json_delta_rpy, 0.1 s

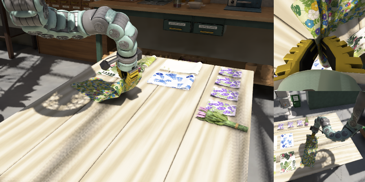R 558 60 123, 15 39 -91, -34 88 33, 7. Camera 233 -797 513, 35 83 -44, 92 -39 2

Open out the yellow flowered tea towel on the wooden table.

{"arm": {"position": {"x": 3.2, "y": -6.5, "z": -5.9}, "rotation": {"roll": 0.4, "pitch": 3.2, "yaw": 0.8}}}
